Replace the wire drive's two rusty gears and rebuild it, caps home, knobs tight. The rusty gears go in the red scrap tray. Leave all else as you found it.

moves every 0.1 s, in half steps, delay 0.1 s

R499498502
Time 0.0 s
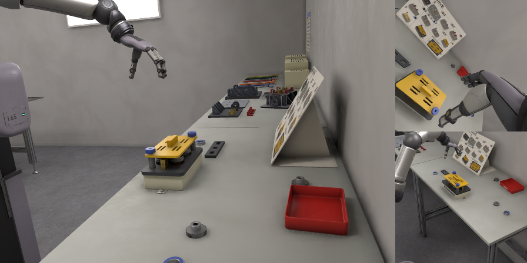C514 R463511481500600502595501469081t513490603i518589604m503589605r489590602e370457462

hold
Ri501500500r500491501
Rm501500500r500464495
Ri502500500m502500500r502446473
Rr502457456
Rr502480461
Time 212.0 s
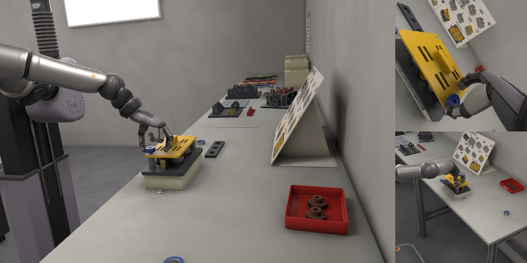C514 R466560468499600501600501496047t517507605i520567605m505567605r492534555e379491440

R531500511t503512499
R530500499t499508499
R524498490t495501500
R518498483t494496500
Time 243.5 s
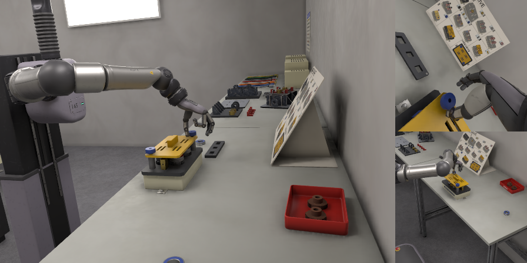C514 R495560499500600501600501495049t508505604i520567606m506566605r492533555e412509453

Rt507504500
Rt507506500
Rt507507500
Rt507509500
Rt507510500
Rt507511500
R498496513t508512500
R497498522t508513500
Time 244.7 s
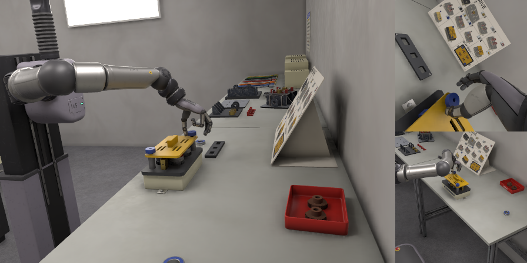C514 R493560501499600501600501495047t512507605i520567606m506566605r492533555e413508454

R529498510
R527500499t499507499
R521500487t494495500
R515500481t493491501
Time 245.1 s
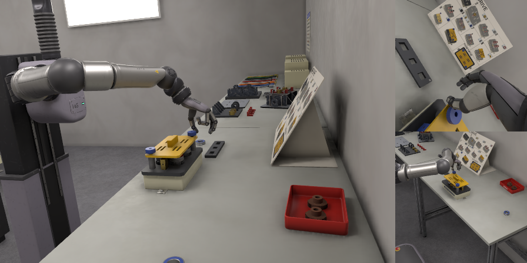C514 R498560504499600501600501495031t519523604i520567606m506566605r492533555e417508457

R508500477t495490501
R499498473t496493500
R486500474t495493500
R476500479t494492500
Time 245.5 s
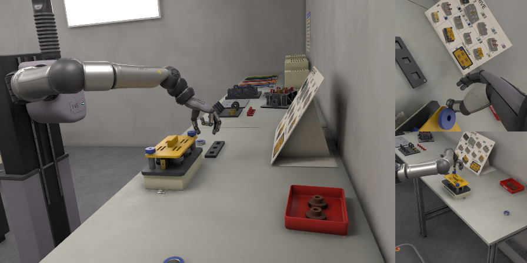C514 R500560501500600501600500495035t517519604i520567606m506566605r492533555e416508456

R466502489t493489501
R464502503t494486501
R467502516t498484501e491508489
R477500528t502485501e500504500
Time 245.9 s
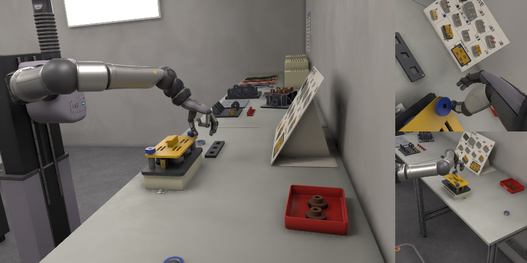C514 R496560498500600501600500494038t506516604i520567606m506566605r492533555e413508453

R489500534t505490500e509502508
R501500534t508495500e516500516
R511498529t508501500
R519498522t506505501
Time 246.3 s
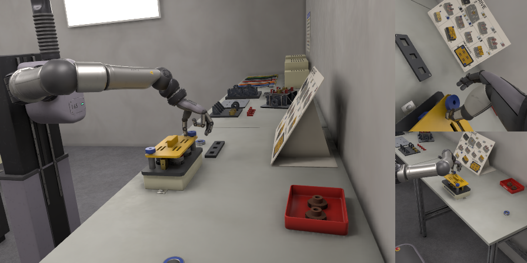C514 R494560503500600501600501495052t510502604i520567606m506566605r492533555e414508455

R524498511t504507501
R526498501t502509500
R524498490t500509500
R518500481t498509500
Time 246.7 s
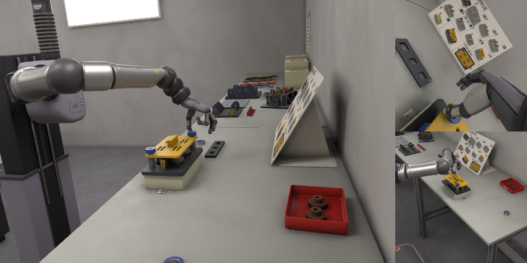C514 R498560504499600501600501495047t517507605i520567606m506566605r492533555e417508458

R508500474t496507500
R497500472t494505500
R485500473t493502500
R476500479t492498500
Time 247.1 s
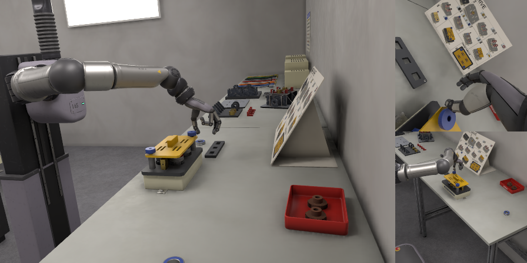C514 R500560501500600501600500495037t518517604i520567606m506566605r492533555e416508457

R467500488t492494500
R464502500t494490500
R467502514t497487501
R475502526t501485501e496508495
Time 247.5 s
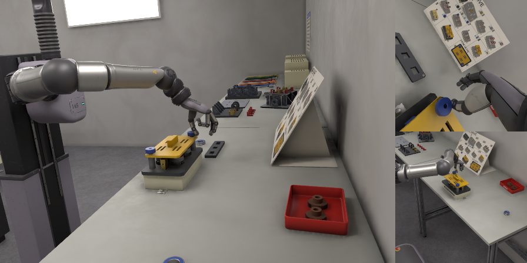C514 R496560498500600501600500494032t507522603i520567606m506566605r492533555e413508453

R474500528t505487501e496508495
R465500523t506490501e491502492
R465500513t509496501e486498488
Rt505502500
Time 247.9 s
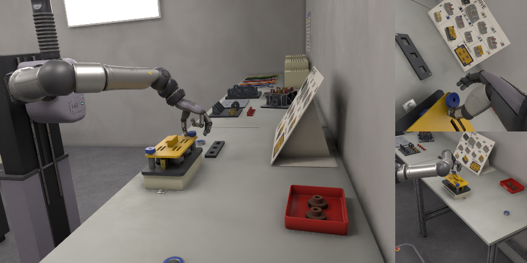C514 R492560501500600501600500495048t510506604i520567606m506566605r492533555e411508452

Rt502506500
Rt500506500
hold
hold
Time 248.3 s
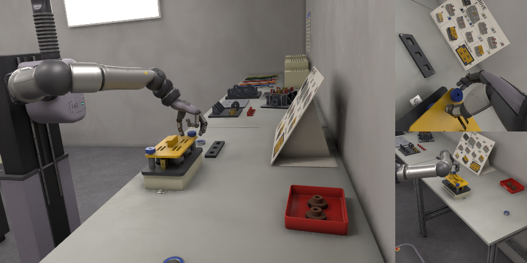C514 R489561501500600501600500495044t513510604i520567606m506566605r492533555e411508452

R516498501
R532498500t500501500
R534500506
R527500518
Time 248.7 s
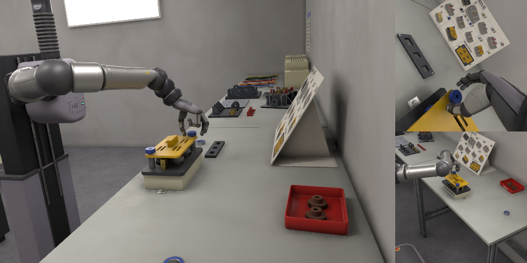C514 R492561501499600501600501495044t513510605i520567606m506566605r492533555e413508453

R523498520
R525498520t501509500
R530500509t502512500
R532500500t500514500
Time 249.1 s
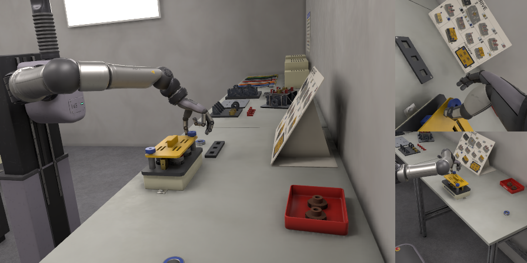C514 R496560504499600501600501495050t513504604i520567606m506566605r492533555e416508457

R527500485t499515499
R518500476t496512499
R506498470
R492498473t496501500
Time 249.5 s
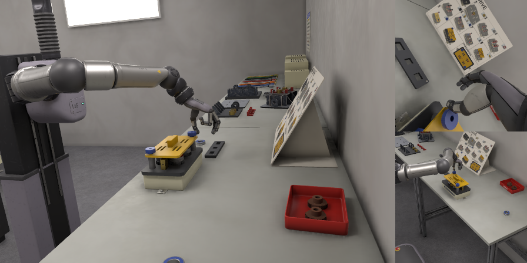C514 R500560503499600501600501495035t515519604i520567606m506566605r492533555e417508458

R482498480t498497500e482504480
R475498488t499494500e480504479
R471500497t500492501e482506480
R470498509t501489501
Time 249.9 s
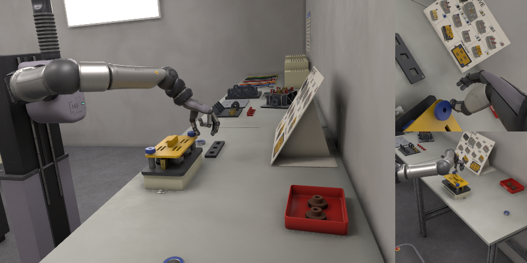C514 R498560498500600501600500495032t511522603i520567606m506566605r492533555e414508455

R472500520t503487501
R479500531t505486501
R490500537t508488501
R505498539t510493501
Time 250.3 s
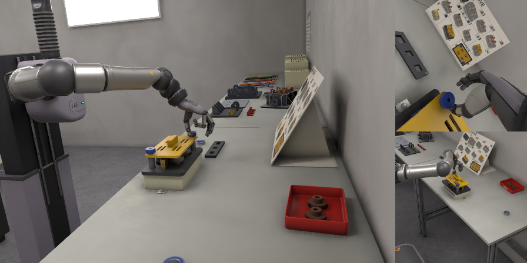C514 R494561499499600501600501495044t506510604i520567606m506566605r492533555e413509453

R516498533t511499501
R526498522t508504501
R526500508t504507501
R525500495t500507500
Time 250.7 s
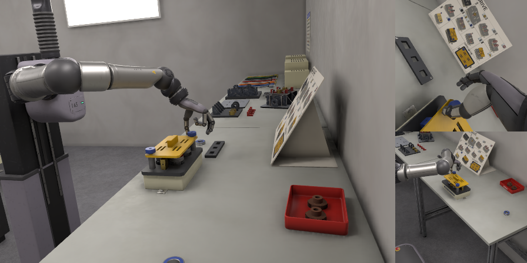C514 R497561504499600501600501495049t518505605i520567606m506566605r492533555e416508457

R519498486t498507500
R515498478t496506500
R503500473t494504500
R494500469t492503500
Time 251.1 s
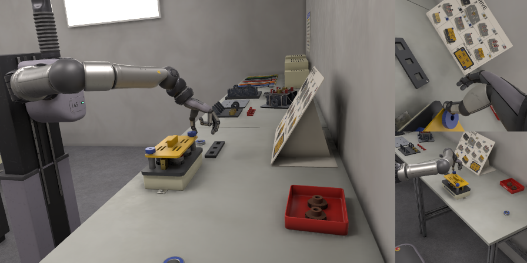C514 R500561503500600501600501495042t520512605i520567606m506566605r492533555e417508457

R482500473t491500499
R473502479t490496500
R467502492t491492500e481504482
R468502505t494488501e482508483
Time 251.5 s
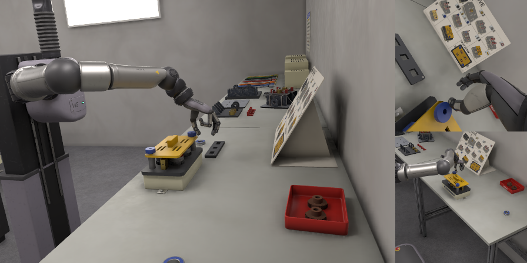C514 R498560498500600501600500494031t512523603i520567606m506566605r492533555e414508454

R472502520t498486501e493506493
R479500531t502487501
R491500538t505490500
R503500538t508494500
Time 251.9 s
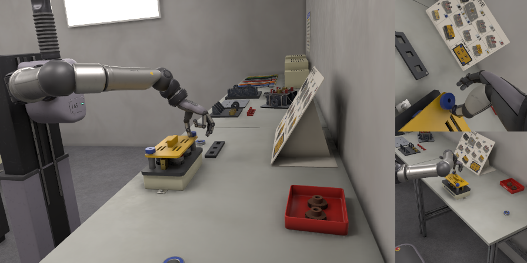C514 R494561500500600501600500495045t503509604i520567606m506566605r492533555e413509453

R516498533t510499501
R525498524t511504501
R530498509t509508501
R529500496t505511500
